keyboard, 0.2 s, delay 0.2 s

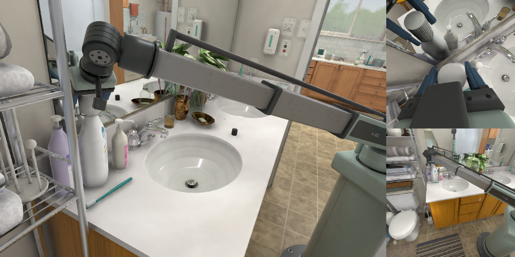R -263 235 604, -40 76 50, 78 1 62, 67. Camera 480, 5 43 90, 99 -11 0

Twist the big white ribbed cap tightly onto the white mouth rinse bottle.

> a2 s5 q22
